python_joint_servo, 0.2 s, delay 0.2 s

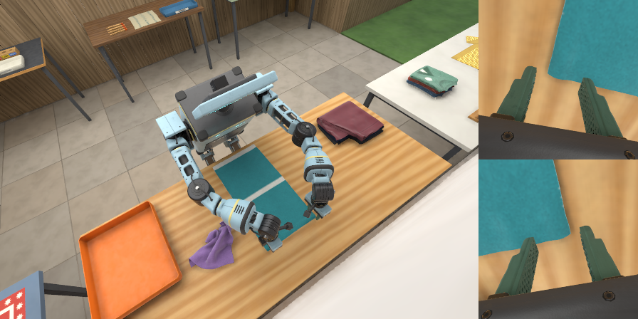R joints 118 9 -82 44 81 -90 -56, 688 -127 862, 5 0 -100, 100 0 5, 46. L joints 117 8 -79 43 78 -91 -57, 690 128 862, 5 0 -100, -100 0 -5, 46. Torso joints 345. Base. Camera 866 -296 1874, -52 24 -82, 52 85 -8
right.servo_j([2.058, 0.161, -1.437, 0.768, 1.413, -1.572, -0.970])
right.gripper.move(0.046)
left.servo_j([2.040, 0.148, -1.386, 0.743, 1.362, -1.595, -0.990])
left.gripper.move(0.046)
torso.move(0.345)
base.move(0.000, 0.000, 0.000)

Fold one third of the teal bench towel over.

right.servo_j([2.040, 0.142, -1.436, 0.720, 1.411, -1.565, -0.998])
right.gripper.move(0.050)
left.servo_j([2.022, 0.135, -1.386, 0.716, 1.360, -1.589, -1.004])
